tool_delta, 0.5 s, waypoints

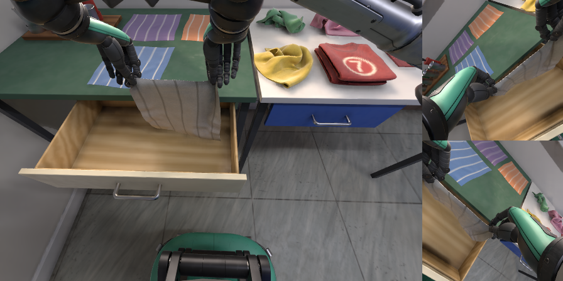R 5 245 306, 0 99 -16, -11 16 98, 0, tips 18 57 121, 21 65 126, 4 42 123, -12 50 121, -28 52 110. L -188 248 311, 0 99 -17, -17 -17 -97, 0, tips 18 -53 122, 22 -62 125, 5 -49 126, -13 -48 121, -27 -51 109. Base. Camera 1152, -1 85 52, 100 1 0

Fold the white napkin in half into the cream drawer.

R500503507500500500501t500513493i499485496m501500499r500501500l500501500 L501497505500500500501t500484492i499512496m500508495r500499500l500499500 B500500500
